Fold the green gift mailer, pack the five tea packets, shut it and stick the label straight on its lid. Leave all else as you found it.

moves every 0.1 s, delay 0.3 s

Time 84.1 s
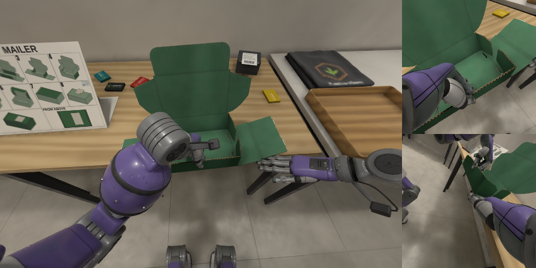C555 R572614294493600503408492538027t555604574i527644597m506650606r483642602e627526233 L500603300523593473499472404000t517461624i525448626m508448625r490457556e442598254 E500555

R488474522500491501500
R483475518500491500500i499498502m499504495e497511518
R476477514500491500500e496512519 Li495517493m497513493
R473480512501492500500m501503496
R481489506500494501500i500502498m501502497
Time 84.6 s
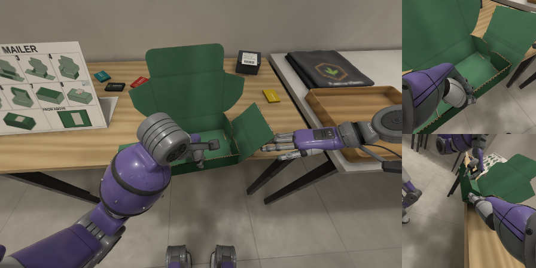C555 R570602305492600502403491524029t555604574i528643598m503653603r483642601e626532238 L500603300523593473499472404000t518461624i525447626m508448625r490457556e442598254 E500555

R493495503m502502498 Li491515494
Rm502501499
hold
Rm501501498 Lt502466482i496517493m497511494
Rm500499501
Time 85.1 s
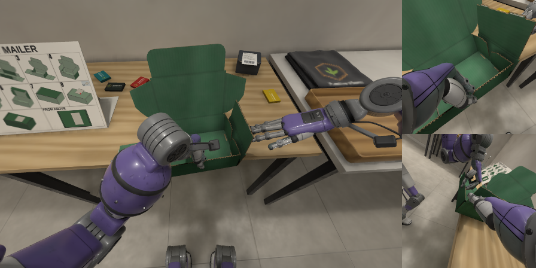C555 R561594310491600501401491513031t555604574i527644597m503656599r483642601e624537246 L500603300523593472499472404000t520462624i525448626m508449624r490457556e442598254 E500555

Rt509494503i500496504m501497503r500501499 L500500500499500500500
Rt522470518i499485514m501488512r500482513 Lt501466482i500517492
Rt517440537i498472522m502475519r503433517
Rt486416546i498472520m502462521r507404487
Rt447411534m502471513r507420453 Lt500466482i498515494
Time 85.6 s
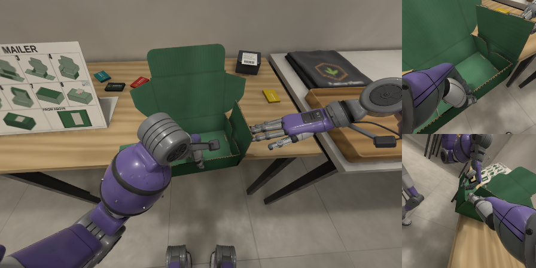C555 R561594310491600501401491513031t560602576i527641600m504653602r483642602e624537246 L500603300523593472499472404000t519462624i519449626m508450624r490457556e442598254 E500555

Rt447438516i499486506m501480506
Rt462467501i499492503m501485502 Lt499466482i496513495
Rt485486497m500488501r500499492 Lt498465482i494509497
Rt491494498m500491501r500501495
Rm500496500 Li495511496
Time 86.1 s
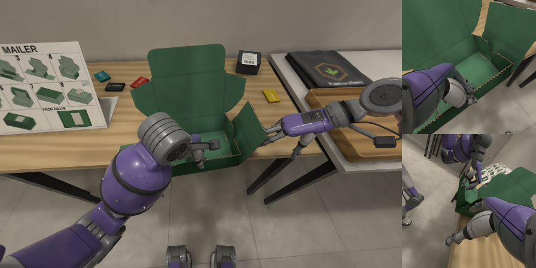C555 R561594310491600501401491513096t527496626i524608623m506612625r490540572e624537246 L500603300523593472499471404000t520462625i528450626m508450624r490457556e442598254 E500555

Rm500499500
R495499505500498502500t499505501i500495501m500498499 Lt498466482i495512495
R487498514500493506500t500508502i500492502m500497500
R481497521500490509500t500516504i500488503m500494501r500500497
R480498523500488510500t501528504i499482502m500486500 Li497514494
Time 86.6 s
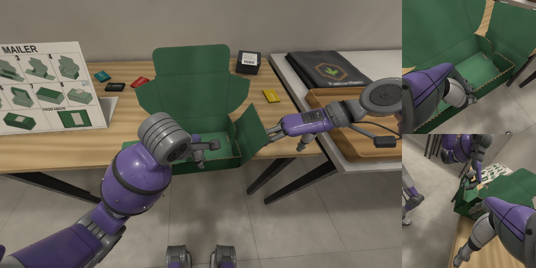C555 R561594310491600501401491513096t515488623i524606624m506601626r490541566e624537246 L500603300523593472499471404000t519462624i525449626m508449624r490457556e442598254 E500555

R480498523500488511500t501526502m500487499r500500497
R480498522500489510500t501526500i499487500m500487499r500500497
R480499517500491511500t501511498i500494499m500494499r500500497 Li495510496
R481499508499496514500t498491498i501491499m500494501r500500504
R482499500498499516500t499492497i501495498m500492500
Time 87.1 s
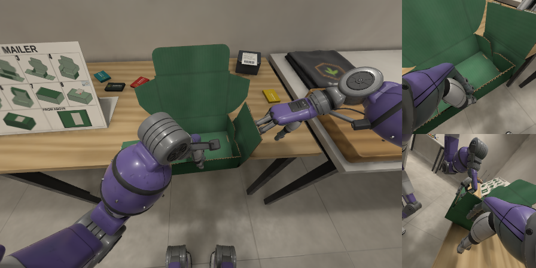C555 R551593321474596498404474494052t516518628i523584627m506585625r490541563e616550262 L500603300522593472499471404000t518462624i527449626m508449624r490457556e442598254 E500555

R481499497498500516500t499488498i501503499m500499501e496511498 Lt499466482i496513495
R485499497499501512500t500493498m500503500
Ri500506500m500507500
R498500499500500502500t500497500m500507500 Lt498466482i495511496
Rm500506500
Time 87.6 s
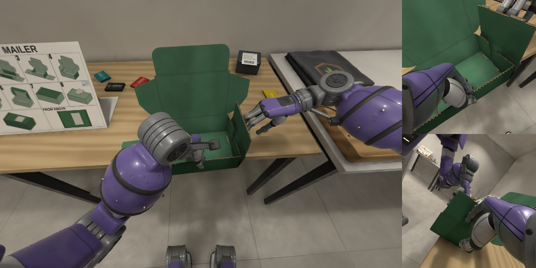C555 R541592323453588494413452489044t515517625i524576625m506575625r490541566e611556265 L500603300523593472499471404000t518461624i525448626m508449625r490457556e442598254 E500555

Rm500505500
hold
R496500500500500502500t500503500i500499500m500499500 Li496512495m497511494
R490501499499500507500t501511499i500495500m500495499r500500498
R484503499498500511500t501519498i499491500m500491499r500500497
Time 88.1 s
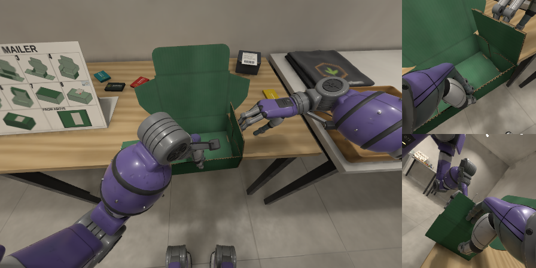C555 R539592323448585494416447490057t515511624i524582625m506582625r490541566e611557264 L500603300523593472499471404000t518462624i525448626m508449625r490457556e442598254 E500555

R482504499498500513500t502528494i499486498m500487497
R481506499499501514500t501520496i499492499m500490498 Li495511496
R479508498499501515500t500501500i500501500m500499500r500500501
R481509498t499481504i501511502m500508502r500500502
R486506499500500497500t499476504i501514503m500510503r500500503
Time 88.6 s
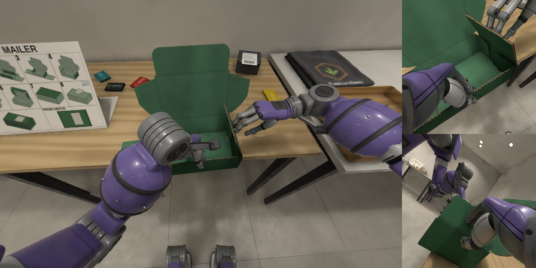C555 R533592322437577492423436491029t516528623i523572624m506574624r490541564e608561265 L500603300522593472499471404000t518462624i527448626m509449624r490457556e442598254 E500555

R490506498501500488500i501509502m500504502 Li495512495
R490509498501500485500t499476503i501508501m500503501e505487506
R492507499502500486500t499486501i501502500m500499500
R496505499502500487500t500499500i501500500 Li496514495
R498505499501500488500t500508500i500495500m500498501
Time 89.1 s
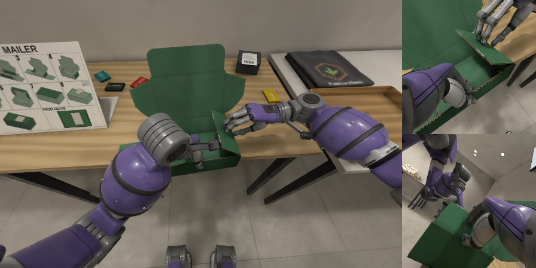C555 R526594322434575493426434492044t515518624i523577626m506578625r490541566e606564266 L500604299522593472500471404000t517462624i524448626m509449625r490457556e442598254 E500555

R499505499501500488500t500508500i500495500 Li497515494
R502504500t500510500i499490500m500492501
R507505500500499500500t500511500i500494500m500490500
R511506501499499508500t500507500i500490500m500487500 Li496512496
R512506501498500514500t500499500i500493500m500491499
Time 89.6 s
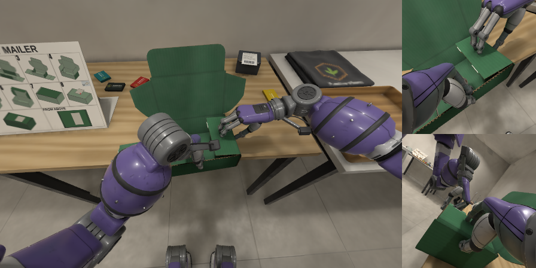C555 R524596322451587495414451490043t515517624i524575626m506576625r490541566e607560268 L500604299523593472499471404000t516462624i525448626m509449625r490457556e442598254 E500555

R509506501498500513500t500504499i499496499m500494498r500500499
R505505501499500507500m500497497r500500498
Rr500500497
Ri500497499
Ri500496499r500500498 Lt501466482i495511496
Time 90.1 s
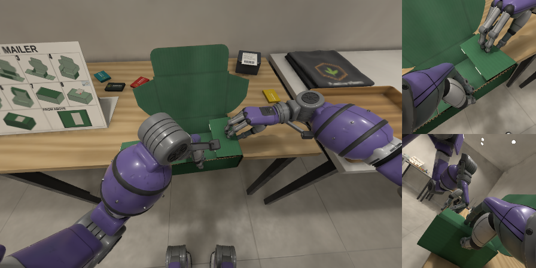C555 R528597322438578493422438491032t515522624i524568626m506570627r490541566e606564266 L500603300523593472500471404000t517462624i527448626m509448625r490457556e442598254 E500555

hold
hold
R500495501500500502500t500501500i500498500m500499500
R501489502500499503500t500501500i500501500m500501500r500500501 Li495512495
R505490503500499496500t500500499i500501500m500501500
R509495502501500487500t500499500m500501500
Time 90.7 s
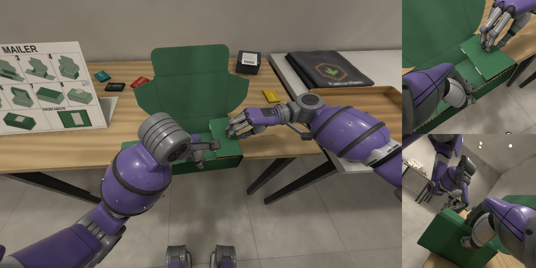C555 R528597322437577493424436491030t515524624i524569625m506570625r490541563e606565265 L500603300523593472499472404000t517461624i526448626m509448625r490457556e442598254 E500555

R511500502502500482500t500499500m500499500e510479504 Li497513495
R510503501502500484500e508481504
R506503501502500490500i500498500e505489502
Ri500497500 Li496511496
Ri499497500
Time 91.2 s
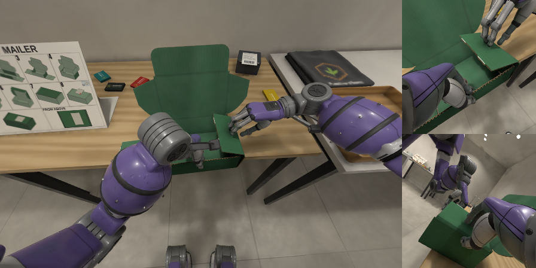C555 R532595323449586493415449489032t515524624i524571626m506570625r490541564e609558267 L500603300523593472499471404000t516462624i525449626m508449625r490457556e442598254 E500555

R500501500500500499500
Ri499497499
Ri499496499
R500501500500501501500i500497499
R500502499502504507500
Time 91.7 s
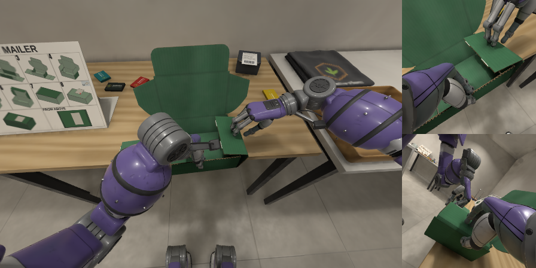C555 R533595323455589494412454489031t515524624i524570626m507570625r490541564e609556267 L500603300523593472500471404000t516462624i526448626m509448625r490457556e442598254 E500555

R500502498504508513500i500499500m500501500
R499502497504510516500 Lt502465481
R499501497504510517500t500499500i500501500
R499502497504511518500m500501500
R499503497504511518500i500502500m500501500e497523473
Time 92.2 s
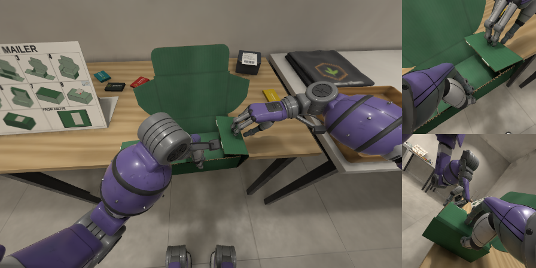C555 R533595322445583501417445493030t515524624i524568625m507570625r490541564e612559261 L500603300523593472499471404000t516462624i526448626m509449625r490457556e442598254 E500555

R499504497502512517500t500499500e492529471
R498505497500512516500t500499500i500502500m500501500e487533470
R499505497498513516500e483534469
R499505497498513516500t500499500i500502500m500501500e477535468
R499504497498513516500m500501500e472534468
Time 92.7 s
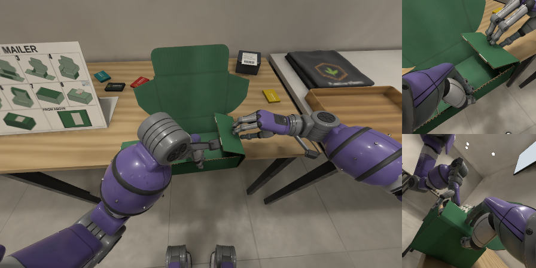C555 R532595322426565515434425503033t515523624i524570625m507571625r490541564e611568251 L500603300523593472499471404000t517461624i526448626m509449625r490457556e442598254 E500555

R498505497497512516500t500498500i500502501m500502500e467534468
R498505497497512517500m500501500e462533470
R498504497497511517500t501497500i499502500m500502500e459530474
R498504499494509516500i500501500e463523479
R499504500490507514500t502497501m500502500e469517484
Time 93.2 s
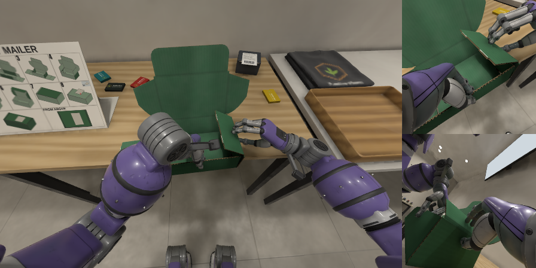C555 R531597321415541532463409520037t515521624i524574626m507573625r490541564e595588232 L500604300523593472499471404000t516462624i526448626m509448625r490457556e442598254 E500555

R500503502487504513500t503496501i500502500r500500501e474513488 Lt503465481
R500502504484503513500t504494501i500502500m500502500e477510491
R501502505483502513500t505493501m500502500r500500502e485506492
R500501504484502511500t506493501e489504493
R500501502490501508500
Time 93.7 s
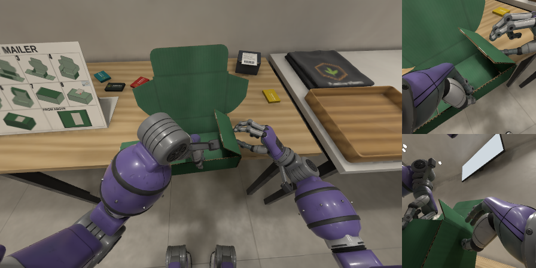C555 R531597321412526539488407535040t512520624i524575626m507575625r490541564e582596225 L500604300522593472500471404000t516462624i526448626m509449625r490457556e442598254 E500555

R498500500t507494501
hold
Rt508494500
R497501500498500500500t509493500i500502499m500502500
R497501502492500501500 L502501500
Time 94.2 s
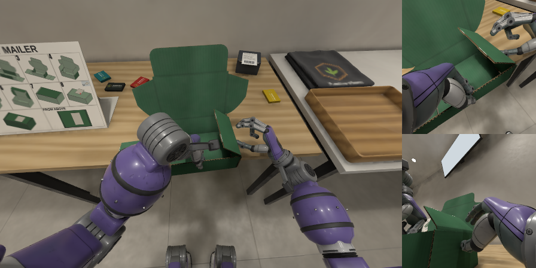C555 R532597322409521537502415553045t512517624i524577626m507577625r490541566e578598222 L500603299522593472500471404000t517462624i526448626m509449624r490457556e442598254 E500555

R497502503486499501500t509492501i500503500 Le495498504
R497503504483498501500t509492500m500502500 L502501500
R497503505482498501500t509490500i500503500m500503500 L501501501t504465481
R496503506481498501500i500502500
R496502506481498501500t508490500i500503500m500502500 L501502501
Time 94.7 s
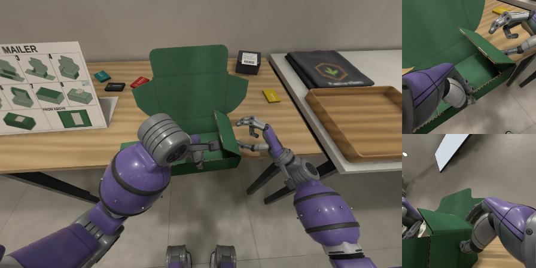C555 R533598324409526534502423564050t514514624i524579625m507579625r490541566e581596222 L500604299522593472499471404000t516462624i526448626m508449624r490457556e441598254 E500555

R496503506481498501500t508490500m500502500
R496503505481499500500t508490500i500502500m500503500 L501503501
R496503505481499500500t508490500i500503500m500504500e533474518
R496503505481499500500i500503500
R496504505481499499500t508489500i500505500m500505500
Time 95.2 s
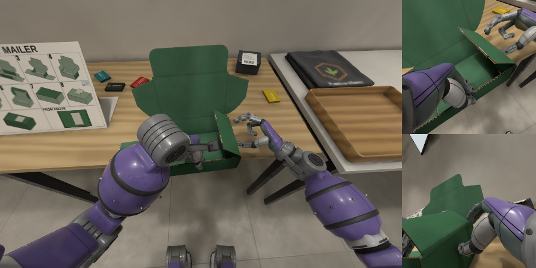C555 R532600327409535519499450587060t516508624i524583625m507583625r490541566e597587228 L499604299523593472499471404000t517462624i526449626m508449624r490457556e440598254 E500555

R496505505482499498500m500503500
R496505505481499498500t508487499i500506500m500506500
R496505505481499497500t508490499i500504500
R496505505481500497500t508488498i500507500m500507500
R497505505482500497500 Lt505464481m497510496
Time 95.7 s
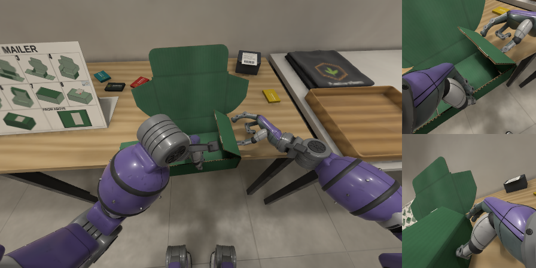C555 R532602330409542506496477597072t516501624i524588625m507589625r490541566e609574238 L499604299523593472499471404000t516463624i526449626m508449624r490457556e440598254 E500555

R498505505485499498500t508490498i500508500m499508500
R499504506489499498500t507495499i500504500m499504500
R498504506492498498500t505494498i500507499m500508500 Lm498508496
R498503506493497499500t503499499i500502500m500503500
R497503505495494500500t501499499i500504500m500505500e495498514
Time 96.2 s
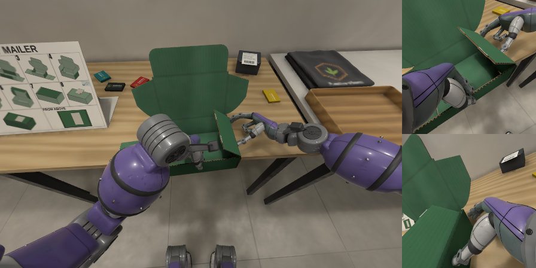C555 R531605332411546491493506600096t519486622i524599626m506598625r490541566e615559253 L500604299523593472499471404000t517462624i526449626m507450625r490457556e440598254 E500555

R495501503497491500500t502503501i500501500m500501500e493502513 Lt505464480m499507496
R494500502499489500500t501503500i500502499m500503500
R494500502499490500500t501508502i500499500m500498500
R496501500499493500500t500508503 Li495512495m499506497
R498501498t496513506i500498501m500494501
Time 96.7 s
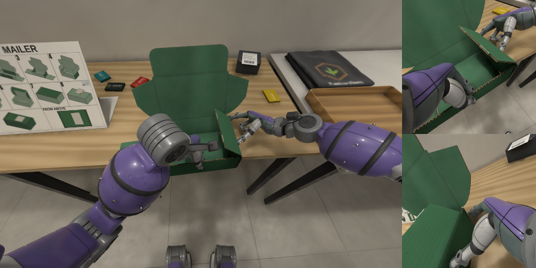C555 R529606334414545477482514597096t520483621i524602625m506604625r490541566e613558260 L500604299523593472499471404000t517462624i526448626m506449625r490457556e440598254 E500555

R500501496498499500500t496524506i500492502m500489501r500500497
R500501495498499499500t497536504i499486502m500484500 Li495514495
R500501497m500487500r500500497
Rt502528500i499486500m500486499r500500497
Rt504517499i499490499m500489499 Lt505465481i496516494m500505498
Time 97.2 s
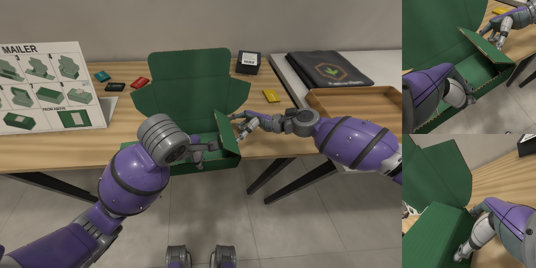C555 R528606333416544469473516595085t515498626i524598627m506597626r490541564e611559263 L500604299523593472499471404000t517461624i525448626m505449625r490457556e440598254 E500555

Rt504507499i500494499m500493499r500500497
Rt505501499i500497499m499496499
R496502501t505496500i500501500m499499500r499500500
R496502503t505486500i500506500m500505500r500500504
R496502503t505481499i500510499m500509500r500499506
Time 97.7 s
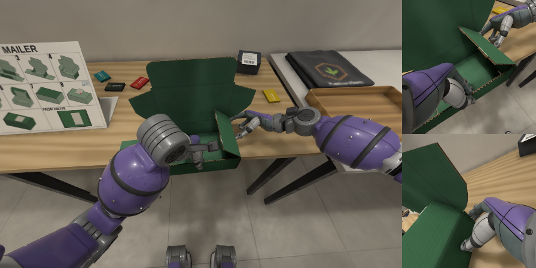C555 R529606332417545468472517595060t510515626i524589626m507591625r490541560e611559263 L500604299523593472499471404000t516462624i523449626m505449625r490457556e440598254 E500555

Rt505481498i500509499m500509500
Rt505485497r500500503
Rt505490498m500502500
Lt504465481
hold
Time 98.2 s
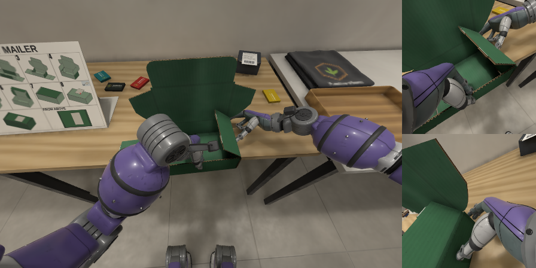C555 R528606333417545468472517595090t513494624i524600626m506599625r490540565e610560264 L500604299523593472499471404000t516462624i523449626m505449625r490457556e440598254 E500555

Rt502500500
Rt502502500
hold
R502500500500504500500t500506502i500499500m500499500
R505500500501510500500m500499500
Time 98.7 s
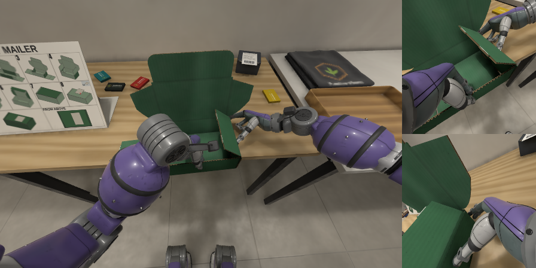C555 R528606333417545468473517595096t516488623i524600626m506600625r490540566e610560264 L500604299523593472499471404000t515462624i523449626m505449625r490457556e440598254 E500555

R507500499501514499500t499506502
R507500498501516499500t500506501
R506497496505514500500t500506500i500496500m500495500
R504495493512511502500
R502494491517507503500t501510500i500491500m500495500
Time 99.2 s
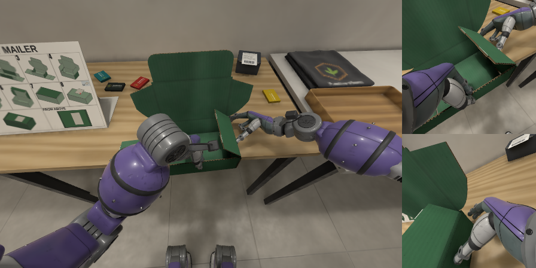C555 R530606334413546483490516598091t514492624i524599626m506599625r490540566e614556260 L500604299523593472499471404000t515461624i523449626m505449625r490457556e440598254 E500555

R499496491519504504500t502507501i500496500m500495500
R498497492519502504500t502510501i500493500m500495500
R498497492519502504500t502507501i500497500m500495500
R498498494516502503500i500497500m500495500
R499501497t502504500i500497500m500495500
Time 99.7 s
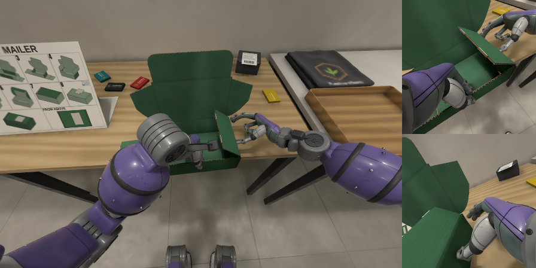C555 R532603331410544504500492600077t513500624i524591626m506592625r490540566e615562248 L499604299523593472499471404000t515461624i523449626m505449625r490457556e440598254 E500555

Rt501503500
R497502500501501501500t501503500 Lt503465481
Rm500499500
Rt501510500i500496500m500495499r500500498
R497500499504500500500t502518499i500492499m500491498r500500497
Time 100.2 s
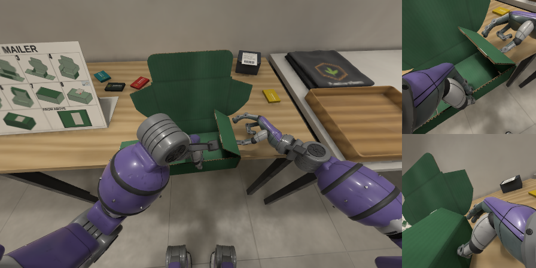C555 R532602330409540512502475597066t514505624i523586626m506585625r490540566e608576236 L500604299523593472499471404000t515461624i523449626m505449625r490457556e440598254 E500555

R496498498511499500500t503523498i499489499m500490498r500500497
R497496496517498501500t502497500i500503500m500504501r500500502e472527483
R498496495519497501500t502488501e468528484
R499496495519497501500t502481501e468525487 L501502500
R499497494519497501500t503485500m500503500e470522490
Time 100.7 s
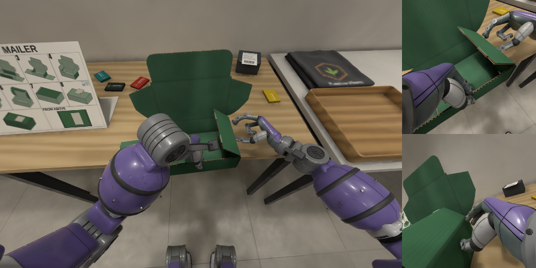C555 R532601329409538515501465594039t514522623i523577625m506576624r490540563e605580233 L500604299523593472499471404000t515461624i523448626m505449625r490457556e440598254 E500555

R498496494519497501500t504488500
R498496494519497501500
R498496495519497501500t504495500
R497496495519497501500
R496497495518497499500t503500500
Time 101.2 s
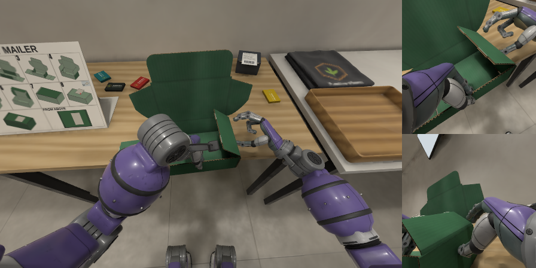C555 R532598327408531522497436577065t514505624i523585626m506585625r490540566e590592227 L500604299523593472499471404000t515461624i523448626m505449625r490457556e440598254 E500555

R495498494517497495500t503501500
R494498494516497491500t503503500
R494498494516498490500t503503500
R494498494517498490500t502504500e501500502
R493498494517498490500t502504500
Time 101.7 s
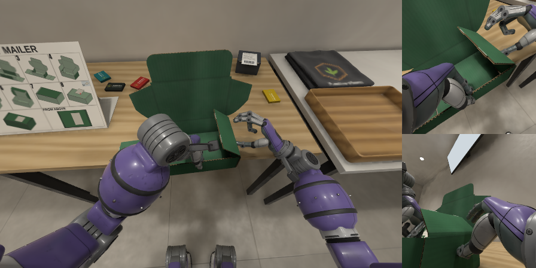C555 R531596324408530526487415551066t515504624i523585626m506585625r490540566e582596229 L500604300523593472499471404000t515461624i523448626m505449625r490457556e440598254 E500555

R493498494516497490500t501505500
R493498495514496490500
R494499496511493490500t501506501 Lt502465481m500506497
R494499497508489490500t500506501
R494500498506486490500t500506501
